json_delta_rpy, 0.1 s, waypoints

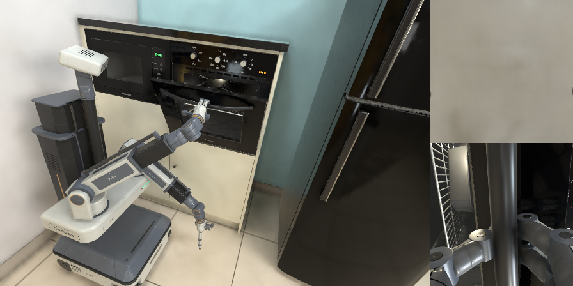R 456 224 1095, -10 98 17, -1 -17 98, 0, tips 0 -2 143, 12 2 144, -12 1 143. L 542 170 205, 23 0 -97, 0 -100 0, 126, tips 0 75 145, 12 -74 147, -12 -74 147. Camera 768 -725 1422, -22 85 -47, 95 30 11

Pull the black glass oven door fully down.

{"right": {"position": {"x": 2.6, "y": -38.6, "z": -26.9}, "rotation": {"roll": 1.3, "pitch": -0.5, "yaw": 1.0}, "thumb": {"thumb_x": 0.0, "thumb_y": 20.2, "thumb_z": -13.0}, "index": {"index_x": 0.0, "index_y": -16.0, "index_z": -8.8}, "middle": {"middle_x": 0.0, "middle_y": -14.2, "middle_z": -8.0}}, "left": {"position": {"x": -0.8, "y": -0.4, "z": -0.1}, "rotation": {"roll": 0.1, "pitch": 0.0, "yaw": 0.0}}}
